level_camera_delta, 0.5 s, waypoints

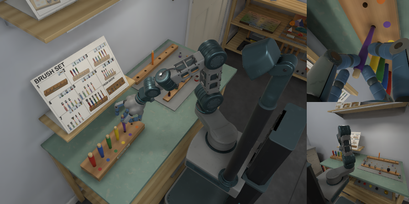R -148 1016 773, -53 84 3, -17 -7 -98, 10, tips 0 -7 156, 37 0 158, 0 22 156, -37 0 158. Base. Camera 1184, 0 76 65, 100 0 0

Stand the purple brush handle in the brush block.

R500504500500500500490t500510494i500500500m500487493r499500500 B500500500
